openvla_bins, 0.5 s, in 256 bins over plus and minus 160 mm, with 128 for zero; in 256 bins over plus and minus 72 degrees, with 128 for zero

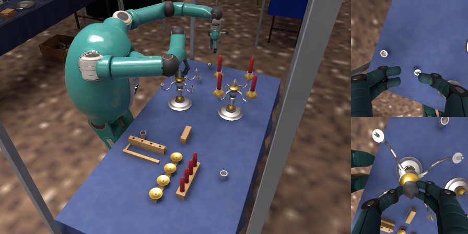R 22 -240 1650, 3 75 66, 99 -11 7, 22, tips 0 -19 145, 12 21 146, -12 18 146. L 240 -414 1857, 2 75 66, 1 66 -76, 30, tips 0 24 129, 12 -23 130, -12 -23 130. Base. Camera 1883, -2 -75 -66

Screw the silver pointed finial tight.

128 127 130 131 206 197 12 128 133 124 128 123 126 128 124 126 128 128 128 128 128 128 61 128 128 128 128 128 128 128 128 128 128 128 128
